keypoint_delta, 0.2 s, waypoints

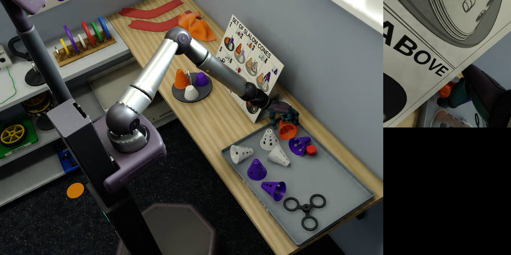R 175 1397 1149, 16 94 -31, 98 -10 19, 65, tips 15 7 125, 24 87 126, 7 87 125, -10 41 66, -22 39 60. Base. Camera 1434, -12 76 64, 99 16 0

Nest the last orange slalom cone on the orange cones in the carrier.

R500508500496500499505499501t500500500i500500500m500499500r500500500l500500500
